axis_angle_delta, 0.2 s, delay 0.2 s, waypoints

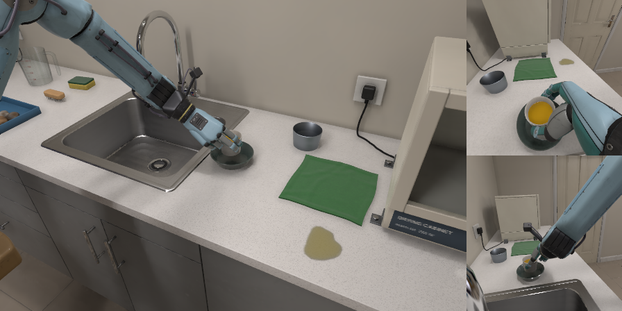R 817 -340 73, 55 -27 -79, -43 -90 0, 58, tips 16 10 124, 24 83 125, 6 82 125, -10 43 56, -22 42 51. Camera 120 -733 600, 71 39 -59, 46 -89 -3

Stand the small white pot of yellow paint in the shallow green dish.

position: 0.1 -0.2 -1.2; gripper: 4.3; thumb: 0.2 1.8 -0.2; index: -0.2 -0.9 -0.1; middle: 0.1 -0.8 -0.2; ring: 0.0 -0.1 0.0; little: 0.0 0.0 0.0
